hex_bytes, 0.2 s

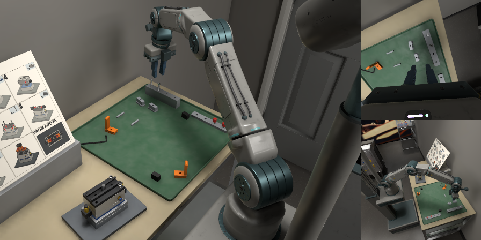R -21 756 1241, -3 100 5, 79 0 61, 24. Base. Camera 922, 5 62 79, 100 -8 0

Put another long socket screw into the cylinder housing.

97F98F8777FF812816C72800800800
